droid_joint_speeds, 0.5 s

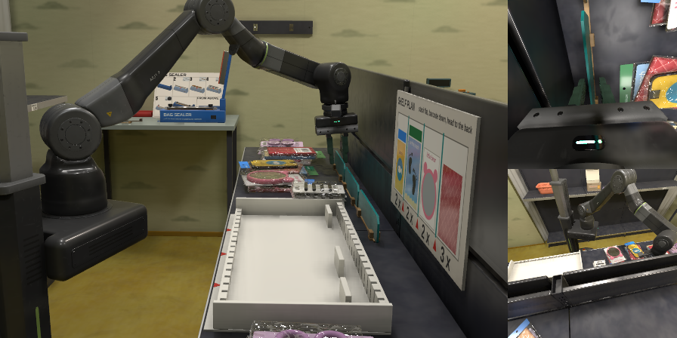R joints 38 59 49 -3 67 -60, 556 -489 42, 4 -9 -99, -38 92 -10, 26. Torso joints 479. Base. Camera -909 -870 342, 90 39 -22, 40 -92 0

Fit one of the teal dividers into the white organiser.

[0.00, 0.01, -0.01, 0.00, 0.00, 0.00, 0.81, 0.000, 0.000, 0.000, 0.000]
